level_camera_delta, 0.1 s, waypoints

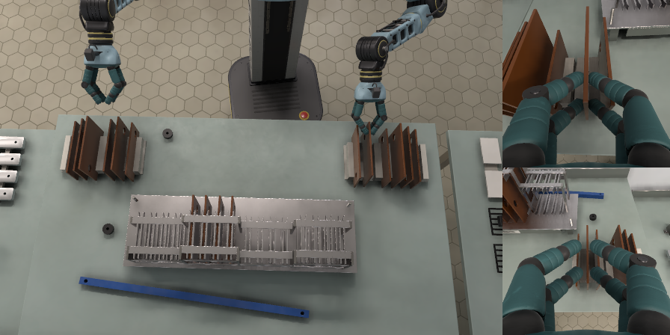R -385 999 513, -2 57 -82, -100 0 3, 8, tips 19 -13 130, 19 12 130, -19 12 130, -19 -12 130. L 328 1134 484, 3 57 -82, -100 7 2, 2, tips 18 9 131, 19 -9 132, -19 -9 131, -19 10 131. Base. Camera 1243, -1 95 31, 100 1 0

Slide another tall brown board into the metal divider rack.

R500500500500500500499t500499501i500502501m500501501r500498501 L501500500500500500498t500492496i500515493m500513494r500486494 B500500500
